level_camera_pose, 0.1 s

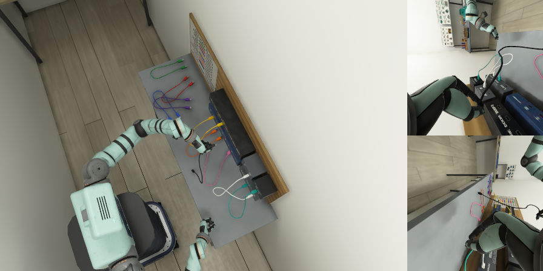R 79 1626 125, 67 71 23, -33 0 94, 0, tips 13 32 105, 14 47 105, 5 36 62. L 58 1374 457, 65 70 29, -41 0 91, 1, tips 11 -29 104, 13 -48 106, 6 -38 53. Base. Camera 2576, 2 94 35, 100 -2 0
R520907281567571523467500594000t500500500i500500500m500500500 L514844364565570529459500591001t500500500i500500500m500500500 B500500500

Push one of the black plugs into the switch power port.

R520906281m499500500 L511853367565571529459500591000t507474488i505525488
